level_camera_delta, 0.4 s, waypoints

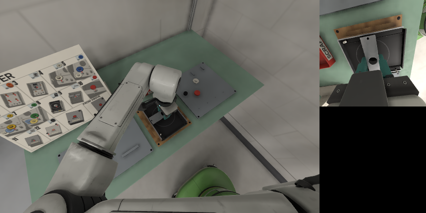R 18 482 203, 0 100 0, 56 0 -83, 35. Base. Head -34 64. Camera 543, 0 90 44, 100 0 0

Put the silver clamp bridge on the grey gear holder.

R500493499500500500493 B500500500
